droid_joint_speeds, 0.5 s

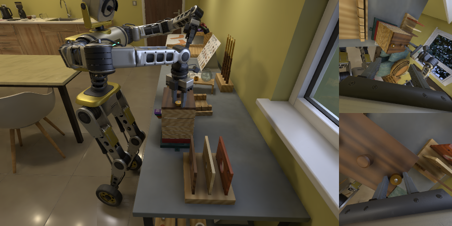R joints 104 35 -105 89 -78 83 168, 493 -165 244, 0 1 -100, 89 -45 -1, 40. L joints 93 55 -70 91 -50 82 61, 456 155 409, -3 -74 -68, 34 -64 69, 75. Torso joints 434. Base. Camera 661 -854 653, -24 80 -55, 96 29 0

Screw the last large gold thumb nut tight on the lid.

[-0.04, 0.01, 0.05, 0.01, -0.04, 0.02, -1.35, 0.64, 0.00, 0.00, 0.00, 0.00, 0.00, 0.00, 0.00, 0.31, 0.001, 0.000, 0.000, 0.000]
